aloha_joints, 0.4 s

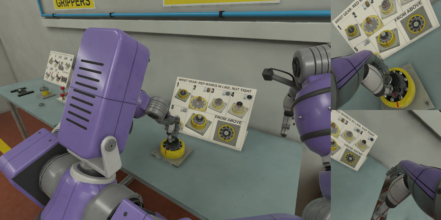R joints 154 61 -74 87 -94 100 -154, 526 -339 1170, 0 0 -100, 100 0 0, 96, tips 15 -12 123, 21 106 124, 4 106 125, -13 107 122. L joints 138 33 -91 115 66 -92 92, 529 61 951, -1 -1 -100, -98 -18 1, 27, tips 15 -25 124, 24 -67 125, 6 -67 124, -10 -42 57. Torso joints 306. Base. Camera -48 -334 1463, 71 53 -47, 59 -81 -2
[2.402, 0.582, -1.593, 2.008, 1.158, -1.598, 1.600, 0.28, 0.015, -0.025, 0.124, 0.024, -0.067, 0.125, 0.006, -0.067, 0.124, -0.010, -0.042, 0.057, 2.687, 1.063, -1.290, 1.526, -1.640, 1.739, -2.693, 1.00, 0.015, -0.012, 0.123, 0.021, 0.106, 0.124, 0.004, 0.106, 0.125, -0.013, 0.107, 0.122, 0.306, 0.000, 0.000, 0.000]

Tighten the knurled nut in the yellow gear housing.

[2.517, 0.441, -1.727, 1.910, 1.278, -1.735, 1.986, 0.09, 0.017, -0.042, 0.120, 0.023, -0.061, 0.124, 0.006, -0.061, 0.123, -0.010, -0.040, 0.060, 2.689, 1.061, -1.289, 1.525, -1.640, 1.740, -2.692, 1.00, 0.015, -0.012, 0.123, 0.021, 0.106, 0.124, 0.004, 0.106, 0.125, -0.013, 0.107, 0.122, 0.305, 0.000, 0.000, 0.000]
